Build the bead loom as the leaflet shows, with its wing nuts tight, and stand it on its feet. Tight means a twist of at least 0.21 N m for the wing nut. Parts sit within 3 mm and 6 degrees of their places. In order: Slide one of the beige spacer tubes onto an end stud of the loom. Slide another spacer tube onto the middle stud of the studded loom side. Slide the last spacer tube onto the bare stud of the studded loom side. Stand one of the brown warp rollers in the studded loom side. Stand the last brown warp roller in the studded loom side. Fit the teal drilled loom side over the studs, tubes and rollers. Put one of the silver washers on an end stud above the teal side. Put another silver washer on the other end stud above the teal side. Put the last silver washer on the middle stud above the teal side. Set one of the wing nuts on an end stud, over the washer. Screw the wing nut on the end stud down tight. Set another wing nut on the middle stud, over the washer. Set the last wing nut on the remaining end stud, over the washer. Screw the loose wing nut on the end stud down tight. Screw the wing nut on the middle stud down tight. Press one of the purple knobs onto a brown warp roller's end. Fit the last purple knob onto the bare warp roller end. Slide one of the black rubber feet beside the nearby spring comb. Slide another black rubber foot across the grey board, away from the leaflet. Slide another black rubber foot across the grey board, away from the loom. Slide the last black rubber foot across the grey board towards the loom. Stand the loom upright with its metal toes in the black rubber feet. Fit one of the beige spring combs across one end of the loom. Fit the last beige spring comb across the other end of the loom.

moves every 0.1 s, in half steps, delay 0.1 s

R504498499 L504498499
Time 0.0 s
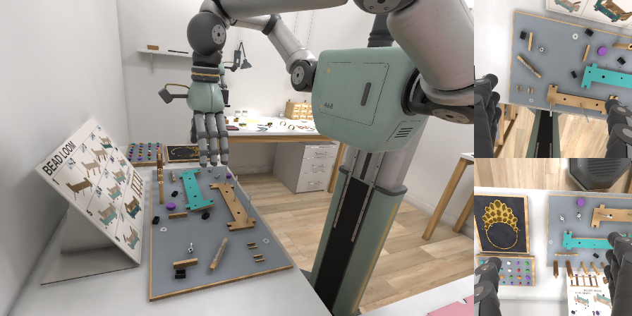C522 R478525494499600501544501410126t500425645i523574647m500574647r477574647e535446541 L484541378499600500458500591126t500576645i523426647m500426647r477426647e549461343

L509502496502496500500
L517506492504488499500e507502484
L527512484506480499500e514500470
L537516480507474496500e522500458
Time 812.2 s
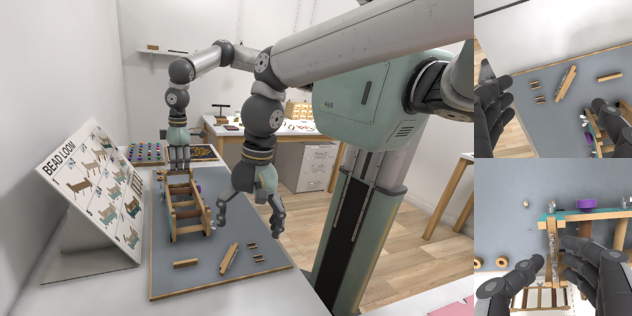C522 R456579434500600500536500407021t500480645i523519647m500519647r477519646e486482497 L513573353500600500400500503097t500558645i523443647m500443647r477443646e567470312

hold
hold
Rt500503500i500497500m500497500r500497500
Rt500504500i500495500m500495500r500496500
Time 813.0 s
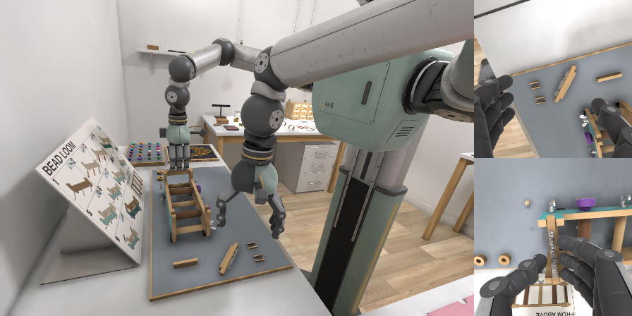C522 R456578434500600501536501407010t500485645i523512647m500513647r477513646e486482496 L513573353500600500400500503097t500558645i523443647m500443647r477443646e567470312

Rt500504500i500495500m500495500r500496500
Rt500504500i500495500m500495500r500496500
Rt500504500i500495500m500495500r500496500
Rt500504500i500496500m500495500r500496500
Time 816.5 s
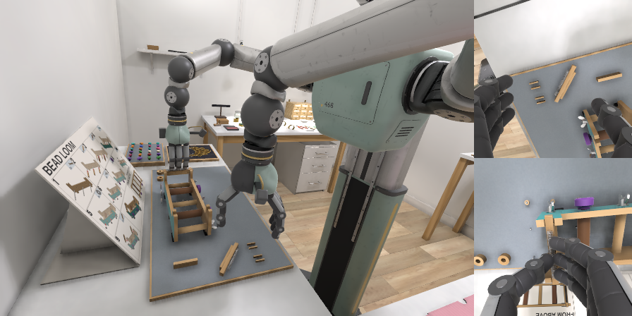C522 R456579434500600501536501407001t500490644i523507646m500509647r477509646e486482496 L513573353500600500400500503097t500558645i523443647m500443647r477443646e567470312

Ri500507500
Ri500503500
hold
R502498500498500498500
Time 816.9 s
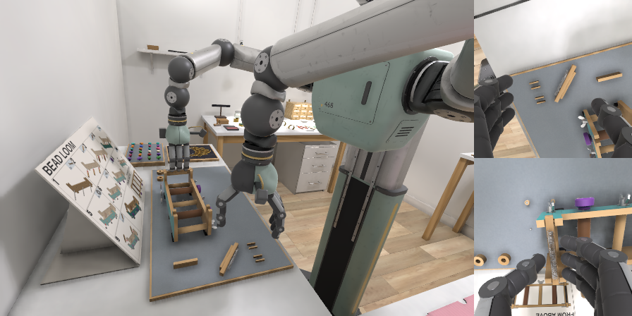C522 R456579434500600501536501407019t500481645i523518647m500518647r477518647e486482496 L513573353500600500400500503097t500558645i523443647m500443647r477443646e567470312

R502500502491496498500
R502504502491496498500
R502512502496498499500
R502518500
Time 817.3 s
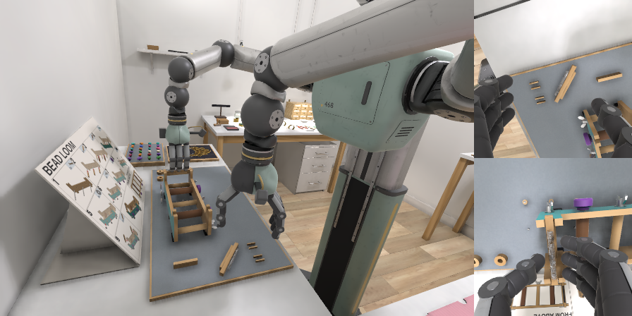C522 R456579434501600496538496408019t500481645i523518647m500518647r477518647e486484499 L513573353500600500400500503097t500558645i523443647m500443647r477443646e567470312

R504524499e497508488
R504518499
R502506500
hold
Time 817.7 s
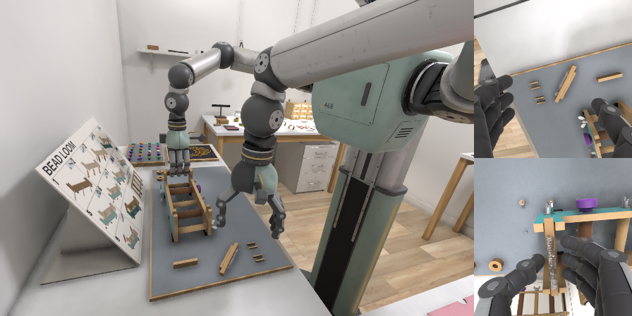C522 R456584434501600496538496408019t500481645i523518647m500518647r477518647e486485498 L513573353500600500400500503097t500558645i523443647m500443647r477443646e567470312

hold
hold
Rt500504500i500496500m500496500r500496500
Rt500506500i500495500m500495500r500495500
Ri500495500m500495500r500495500
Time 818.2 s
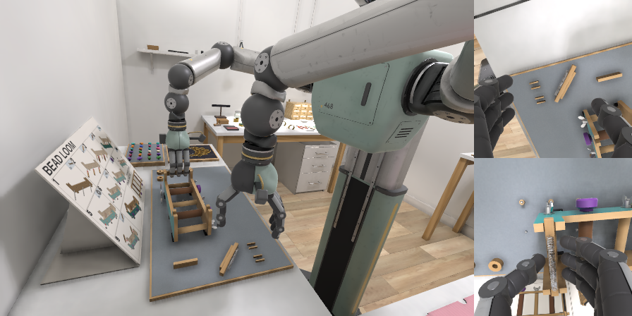C522 R456584434501600496538496408017t500482645i523517647m500516647r477516647e486485498 L513573353500600500400500503097t500558645i523443647m500443647r477443646e567470312

Rt500505500i500495500m500495500r500495500
Rt500504498i500498499m500498499r500498499
Rt500506497i500497499m500497499r500497499
Rt500506497
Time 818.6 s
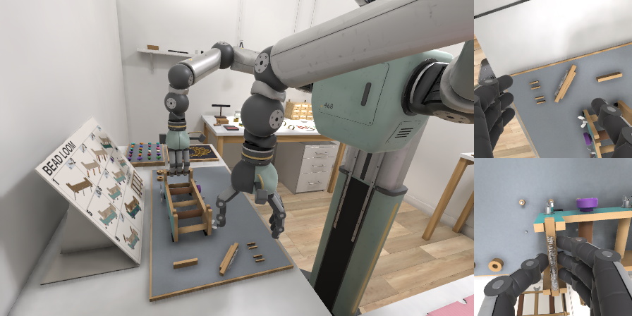C522 R456584434501600496538496408008t500487645i523512647m500512646r477512646e486485498 L513573353500600500400500503097t500558645i523443647m500443647r477443646e567470312

Rt500506498i500497499m500497499r500497499
hold
hold
hold
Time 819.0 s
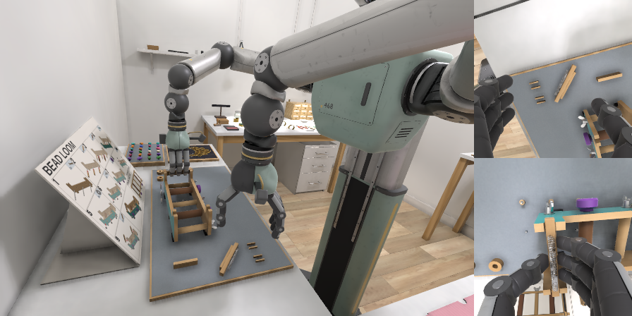C522 R456584434501600496538496408007t500487645i523512646m500512646r477511646e486485498 L513573353500600500400500503097t500558645i523443647m500443647r477443646e567470312

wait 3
R503498497
hold
hold
R503496497
R503494497
R504492499
R504490499
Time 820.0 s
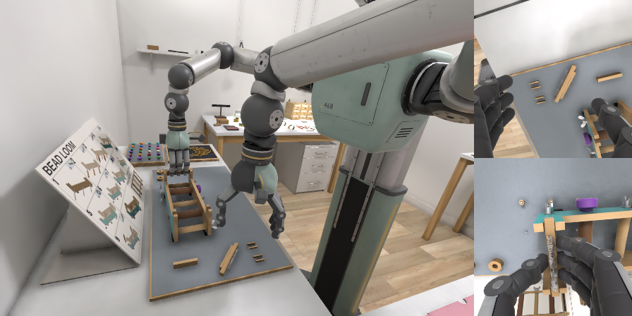C522 R456584434501600496538496408007t500487645i523511646m500511646r477511646e486485498 L513573353500600500400500503097t500558645i523443647m500443647r477443646e567470312

hold
R503494497
R503494497
hold
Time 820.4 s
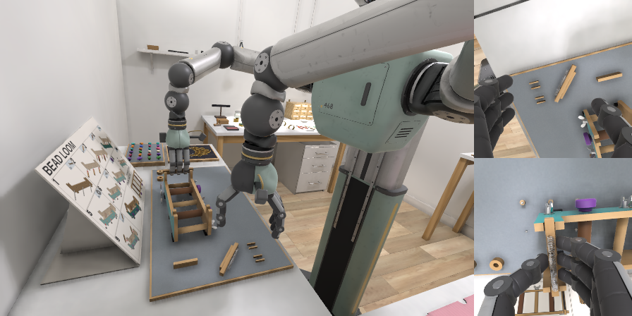C522 R456582434501600496538496408007t500487645i523511646m500511646r477511646e486484498 L513573353500600500400500503097t500558645i523443647m500443647r477443646e567470312

hold
hold
R504500499
R504504499
R504506499
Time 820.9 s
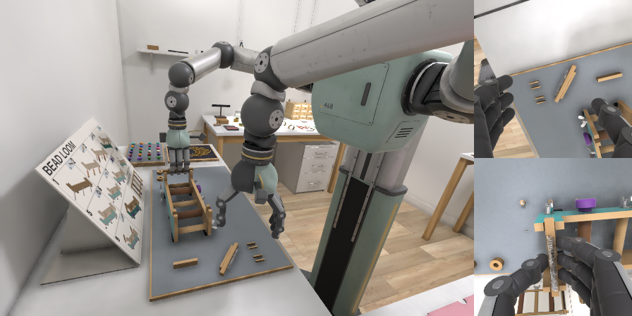C522 R456583434501600496538496408007t500487645i523511646m500511646r477511646e486484499 L513573353500600500400500503097t500558645i523443647m500443647r477443646e567470312

R502506500
hold
hold
hold
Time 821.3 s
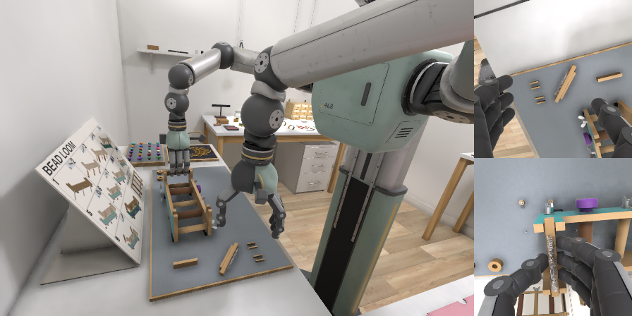C522 R456584434501600496538496408006t500487645i523511646m500511646r477511646e486485498 L513573353500600500400500503097t500558645i523443647m500443647r477443646e567470312

R504498499t500505498i500498499m500499499r500499499
Rt500502500i500499500m500499500r500499500
Rt500499500i500501500m500501500r500501500
hold
Rt500499500i500501500m500501500r500501500
Ri500502500m500502500r500502500
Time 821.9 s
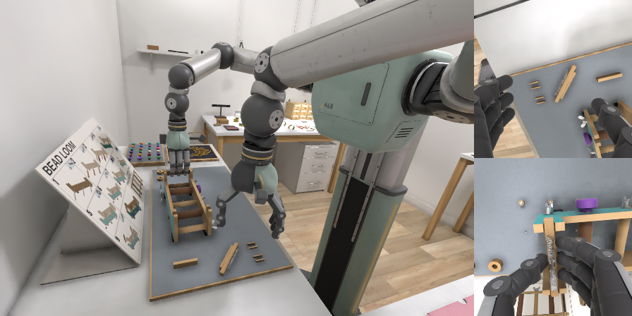C522 R456584434501600496538496408009t500485645i523512646m500512646r477512646e486485498 L513573353500600500400500503097t500558645i523443647m500443647r477443646e567470312

Rt500497499i500504500m500504500r500504500
Rt500492499i500507500m500507500r500507500
Rt500489499i500509500m500509500r500509500
Rt500492500
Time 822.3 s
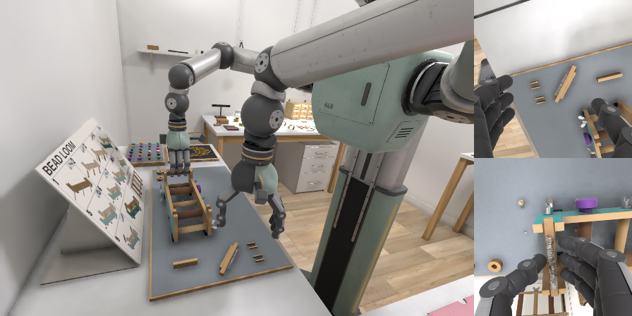C522 R456584434501600496538496408018t500481645i523517646m500517646r477517646e486485498 L513573353500600500400500503097t500558645i523443647m500443647r477443646e567470312

Rt500496500
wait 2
Rr500501500
R502494500
R502484500
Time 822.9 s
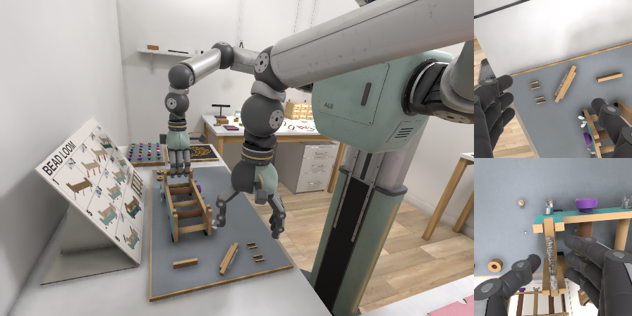C522 R456584434501600496538496408029t500476645i523523646m500522646r477522646e486485498 L513573353500600500400500503097t500558645i523443647m500443647r477443646e567470312

R502474500
R502464500
R502458500
R502472500
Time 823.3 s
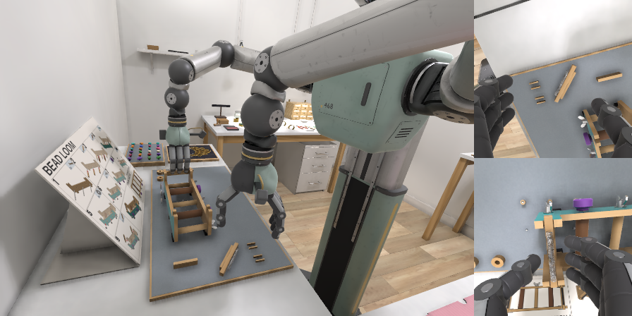C522 R456578434501600496538496408029t500476645i523523646m500522646r477523646e487482499 L513573353500600500400500503097t500558645i523443647m500443647r477443646e567470312

R502488500
hold
hold
hold
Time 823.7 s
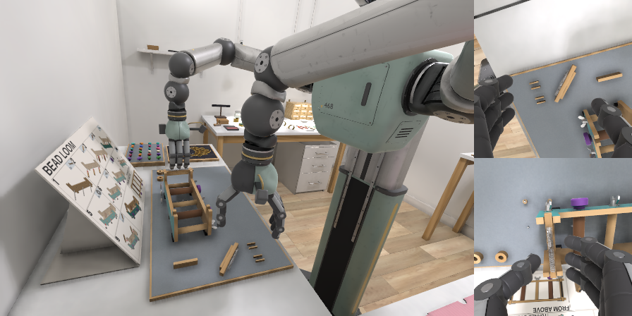C522 R456575434501600496538496408029t500476645i523523646m500522646r477523646e487481499 L513573353500600500400500503097t500558645i523443647m500443647r477443646e567470312

Lt500503501i500493499m500498501r500493500
Lt500509501i500482497m500492501r500480497
Lt500511501i500469492m500487500r500467491
Lt500514499i500463485m500486499r500467487
Lt500510499i500472485r500477488
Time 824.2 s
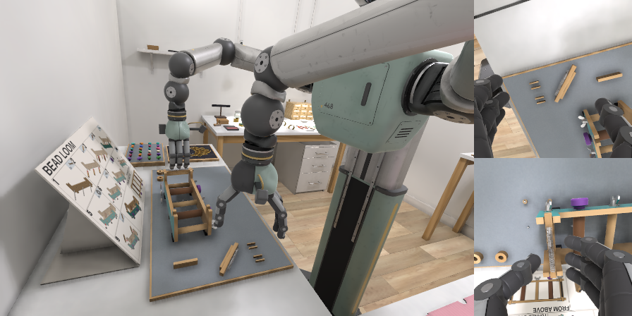C522 R456575434501600496538496408029t500476645i523523646m500522646r477523646e487481499 L513573353500600500400500503117t500567646i523420643m500433647r477418642e567470312

Lt500507499
Li500494495r500493495
hold
R502496500500498500500t500498500i500503500m500503500r500502500 L502500502500502500500t500498500m500503500r500496497
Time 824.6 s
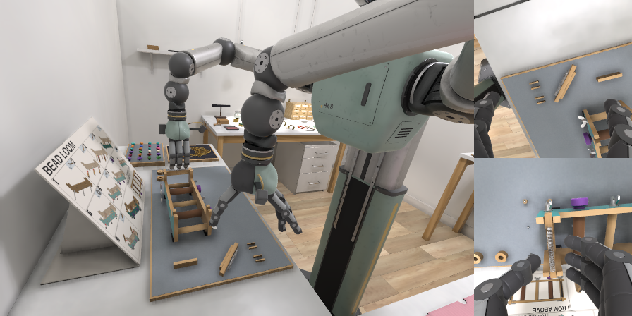C522 R456575434501600496538496408029t500476645i523523646m500522646r477523646e487481499 L513573353500600500400500503126t500575645i523398630m500426646r477400632e567470312

R504482501500488500500t500494500i500506500m500506500r500506500 L499506504500506500500t500494500m500506500
R507466503500478500500t500491500i500509500m500509500r500509500e505468495 L495514507500508500500t500491500m500509500
R509462502500474502500t500489500i500511500m500511500r500511500e508456492 L493518508500510500500t500489500m500510500r500499499
R511466502500472502500t500488500i500512500m500512500r500511500e507464492 L493518508500510502500t500490500m500511500
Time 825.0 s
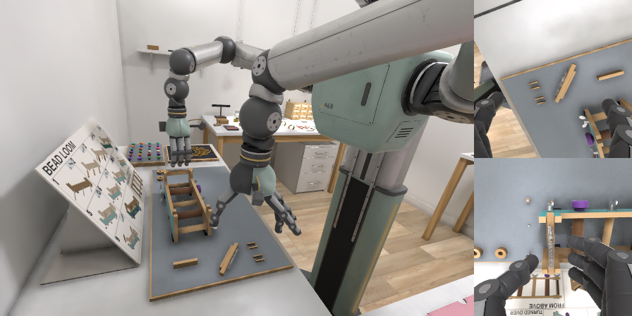C522 R456571434502600496548496412042t500470645i523529646m500529646r477529646e488475499 L512576354500600500400500508117t500568645i523398629m500434646r477398630e565471313

R515476501500470502500t500487500i500512500m500512500r500512500 L494518510500512502500t500491500m500511500
R517484502502470502500t500487500i500512500m500512500r500512500 L494518510500512500500t500493500m500511500
R515490503502470500500t500487500i500512500m500512500r500512500 L494520510500512500500t500494499m500511500
R515490501500470500500t500487500i500512500m500512500r500512500 L494520510500510500500t500494499m500511499
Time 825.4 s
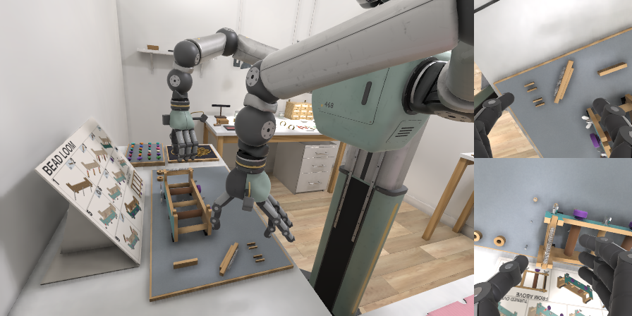C522 R459567434501600497564497423066t500458645i523541647m500541646r477541646e489472500 L510579355500600500401500515096t500559645i523398629m500446646r477397629e563473314

R517490502500472502500t500487500i500512500m500512500r500512500 L494520510500510500500t500493500m500511495
R517490502500470502500t500489500i500509500m500510500r500510500 L494518510500512502500t500492500m500512490
R517490502500470502500t500493500i500506500m500506500 L494516511500512502500t500491500m500511487
R516490500500472502500 L494518511498512500500t500491497m500510489
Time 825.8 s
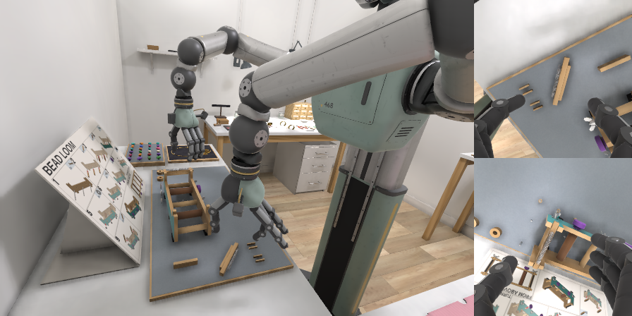C522 R461565435501600497580498440094t500444645i523555647m500555647r477555647e490471501 L508584357500600500403500524074t500552645i523398629m500460642r477397629e560476316

R516492500502472500500 L492520510498512500500t500491493m500510493
R515492503502470500500 L492520508500510500500t500491490m500503497
R515490501500470502500e505486497 L495520505500508500500t500491488m500503499
R516488500500472502500 L499522504500506502500t500491489m500504500
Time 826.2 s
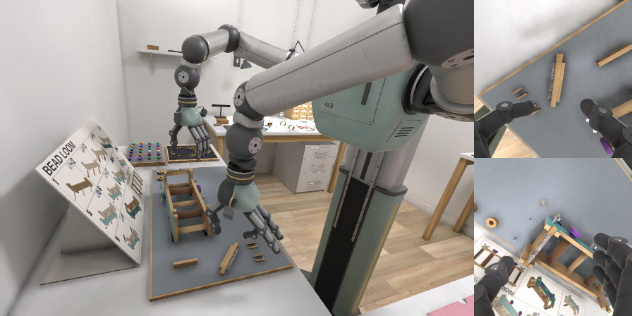C522 R464563435501600498592499462099t500441645i523558647m500558647r477558647e491468501 L506589360500600499405500533050t500539638i523398629m500472631r477397629e556479320

R518488500500470502500 L503524503t500491493m500504500
R518488500500470502500 L502522502t500492497
R517490502500472500500 L502524500500500500500t500503504m500503499
R517490502502472500500 L502528500t500500502i500504503m500509496r500504504
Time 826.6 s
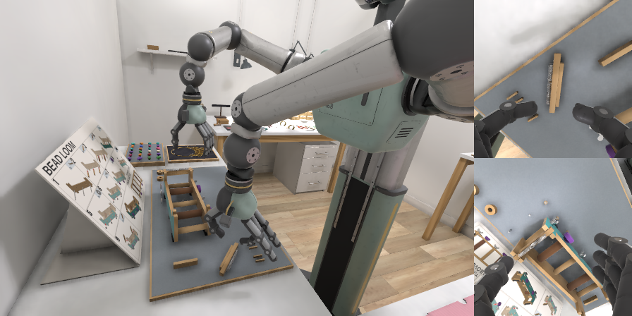C522 R467561435500600499598500480099t500441645i523558647m500558647r477558647e492466502 L506594360499600500406499535037t500530628i523398629m500475630r477397629e555481320

R517490502502472502500 L502526500t500497499i500499500m500499500r500499500
R516490500500474502500 L502518500t500494498m500497501
R510492500500484500500 L504510499r500499499
Lm500498501r500499499
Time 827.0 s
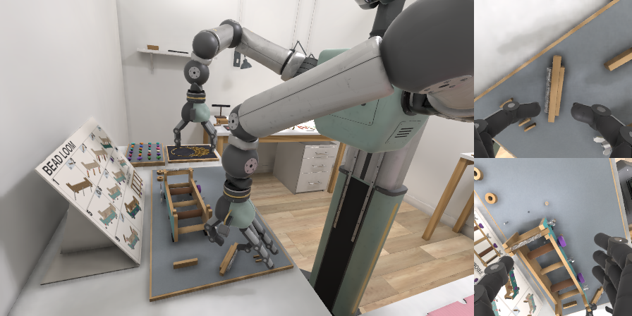C522 R470559436499600499600501503099t500441645i523558647m500558647r477558647e493465503 L506600360500600499406500535034t500528629i523398629m500477630r477398630e554485321

hold
hold
hold
R504498501
hold
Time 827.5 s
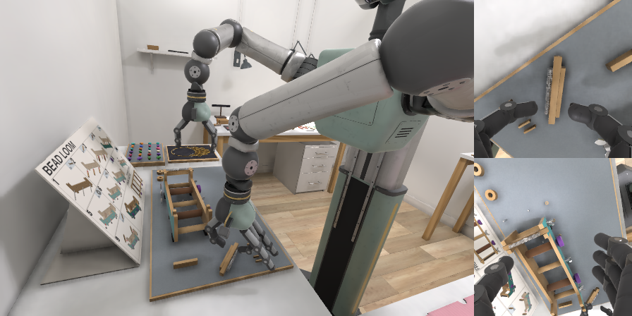C522 R470559436500600499600500503099t500441645i523558647m500558647r477558647e493464502 L506600360500600499406500535033t500526629i523397629m500475630r477399630e554485321

hold
hold
L502506498
L499516496
L500522498
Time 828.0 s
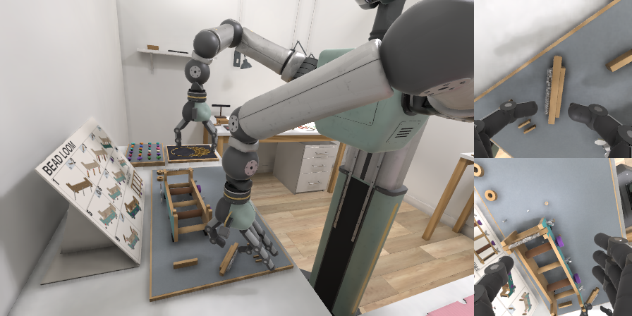C522 R470559436500600499600500503099t500441645i523558647m500558647r477558647e493464503 L506601360500600499406500535033t500526629i523397629m500475630r477399630e554487321

L498522500
L498520500
L498518500
L498514502
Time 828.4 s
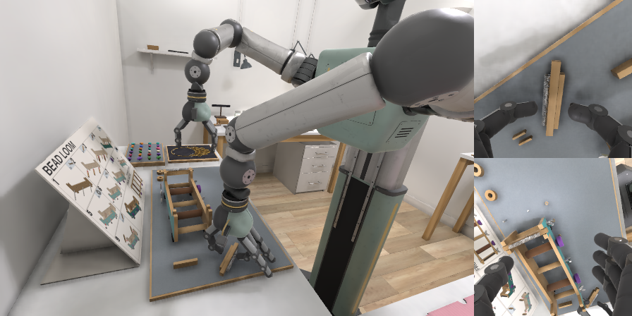C522 R470559436500600499600500503099t500441645i523558647m500558647r477558647e493464503 L505605360500600499406500535033t500526629i523397629m500475630r477399630e553489322

L500512502
hold
hold
hold
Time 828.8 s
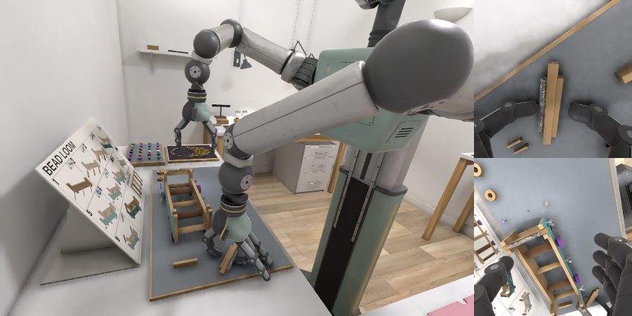C522 R470559436500600499600500503099t500441645i523558647m500558647r477558647e493464503 L504608360500600499406500535033t500526629i523397629m500475630r477399630e552491322

L500498502
L497498503
L495498503
L495498503
L497496503
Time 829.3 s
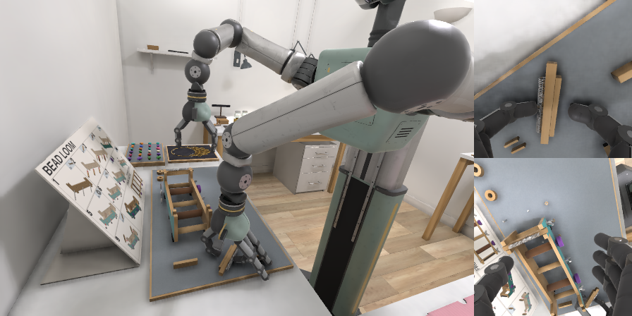C522 R470559436500600499600500503099t500441645i523558647m500558647r477558647e493464503 L503608361499600499406500535033t500526629i523397629m500475630r477399630e551491323

L498494502
L498494500
L498492500e495492507
L498492502
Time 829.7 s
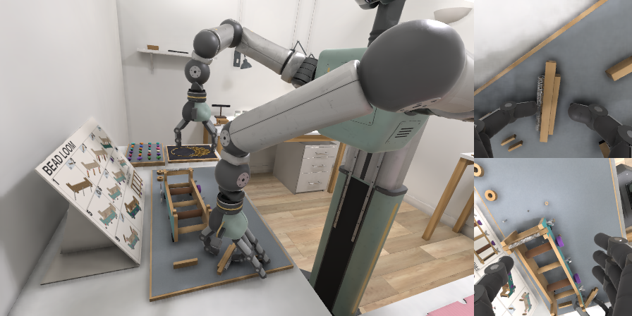C522 R470559436500600499600500503099t500441645i523558647m500558647r477558647e493464503 L502607361499600499406500535033t500526629i523397629m500475630r477399630e551491324

L498492502
L496492501
L494490501
L495492503
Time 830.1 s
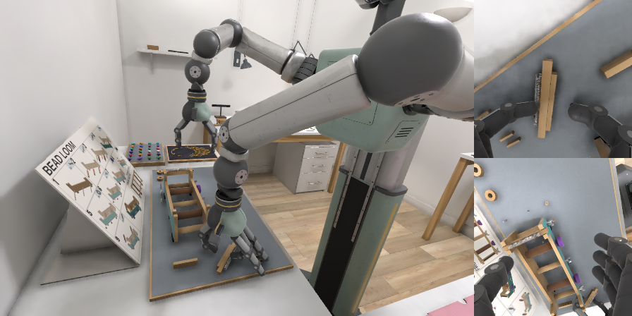C522 R470559436500600499600500503099t500441645i523558647m500558647r477558647e493464502 L501606362499600499406500535033t500526629i523397629m500475630r477399630e550489325

L495496503
L495498503
L495498503
L496496501
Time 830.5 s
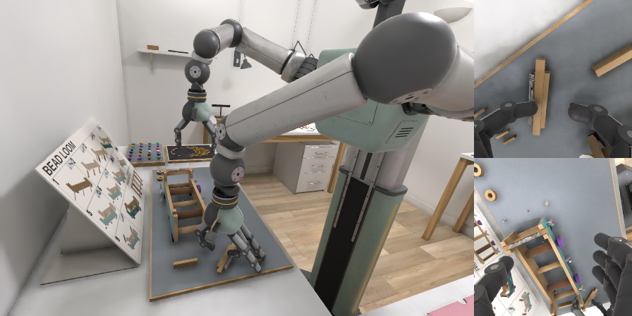C522 R470559436500600499600500503099t500441645i523558647m500558647r477558647e493464502 L499605362500600499406500535033t500526629i523397629m500475630r477399630e549489327

L500498500
hold
hold
L506486499
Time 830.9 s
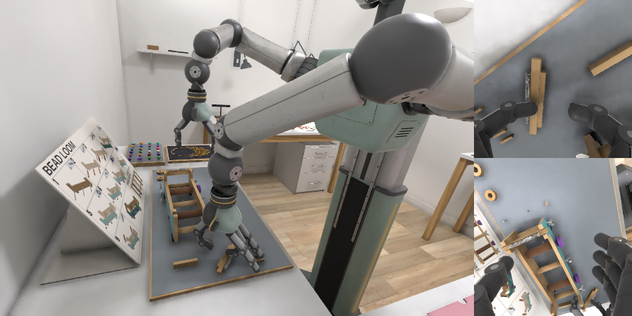C522 R470559436500600499600500503099t500441645i523558647m500558647r477558647e493464503 L498605363499600499406500535033t500526629i523397629m500475630r477399630e549489327

L509476496
L519466492
L534464488
L557468481
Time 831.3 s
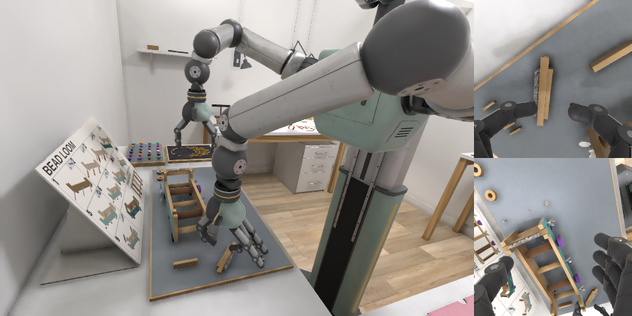C522 R470559436500600499600500503099t500441645i523558647m500558647r477558647e493464503 L502599361499600499406500535033t500526629i523397629m500475630r477399630e552485323

L571476476
L550486483
hold
L504500499
